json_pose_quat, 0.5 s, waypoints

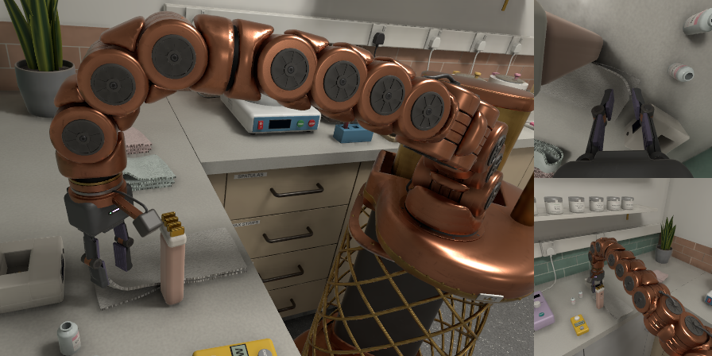R 538 -469 52, 0 7 -100, 99 -14 -1, 30. Camera 862 -147 472, -83 -27 -49, -38 92 13
{"arm": {"position": [0.538, -0.469, 0.052], "rotation": [0.027, -0.756, -0.653, -0.022], "gripper": 0.030}}

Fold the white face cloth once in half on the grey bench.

{"arm": {"position": [0.478, -0.485, 0.120], "rotation": [0.013, -0.843, -0.538, -0.012], "gripper": 0.080}}
